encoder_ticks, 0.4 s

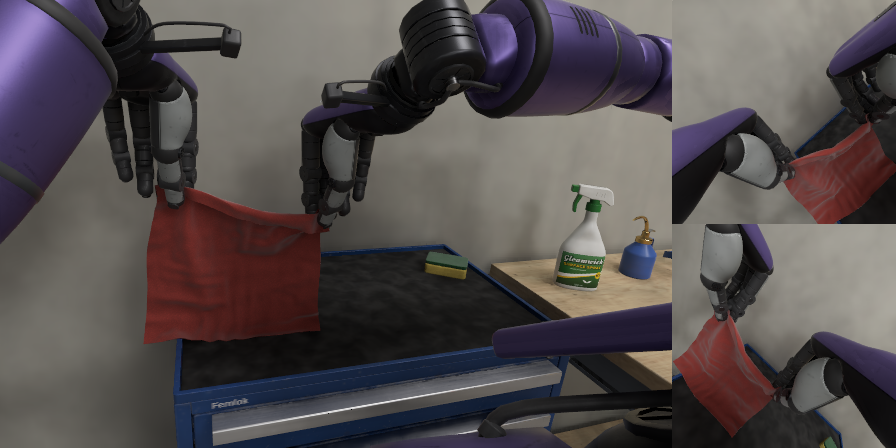R joints 117 -15 -87 78 -120 85 -97, 700 348 212, 24 5 -97, 95 22 24, 0, tips 25 71 218, 38 93 221, 8 85 218, -22 88 213, -48 92 191. L joints 58 64 -8 113 71 -94 19, 717 578 251, 21 -3 -98, -96 17 -21, 0, tips 26 -71 218, 38 -92 221, 7 -88 220, -22 -88 213, -48 -91 191. Torso joints 391. Camera 12 541 431, 90 -29 -32, -29 -96 5
3377,1874,1059,2941,686,3010,948,0,25,71,218,38,93,221,8,85,218,-22,88,213,-48,92,191,2712,2771,1954,3336,2855,978,2259,0,26,-71,218,38,-92,221,7,-88,220,-22,-88,213,-48,-91,191,391

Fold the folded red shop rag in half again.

3378,1891,1059,2960,689,3012,950,0,29,96,208,35,74,214,8,81,216,-22,89,213,-48,92,191,2706,2772,1955,3345,2854,978,2266,0,29,-98,208,35,-74,215,8,-80,216,-22,-88,213,-48,-91,191,391
